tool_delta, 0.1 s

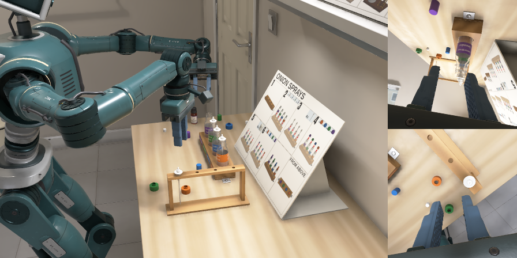R -56 522 1020, 0 100 0, -34 0 -94, 27. L 6 577 1484, -4 58 -81, 100 0 -5, 34. Base. Camera 1575, -2 44 90, 100 4 0

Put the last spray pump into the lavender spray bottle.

R500530514500500500500 L500500500 B500500500
